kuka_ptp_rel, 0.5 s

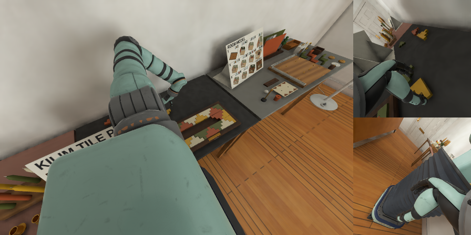R joints 51 64 -78 115 128 -95 -83, 253 -232 65, 0 0 -100, -98 22 0, 65, tips 13 1 105, 18 78 105, 3 78 105. L joints 6 93 -49 95 -110 95 -18, 156 549 47, -1 1 -100, 99 17 -1, 65, tips 13 0 104, 18 -78 106, 3 -78 105. Torso joints 317. Base. Head 66 54. Camera 49 68 636, 19 54 -82, 91 -41 -5

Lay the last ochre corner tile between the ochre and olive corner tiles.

R: GRIP(64.5)
L: PTP_REL {A1 0.55, A2 -4.78, A3 -1.38, A4 -3.76, A5 -2.64, A6 -1.72, A7 -0.20}
L: GRIP(58.7)
L: SET_thumb({thumb_x -0.1, thumb_y -6.7, thumb_z 0.0})
L: SET_index({index_x 0.0, index_y 4.6, index_z 0.0})
L: SET_middle({middle_x 0.0, middle_y 6.0, middle_z 0.0})
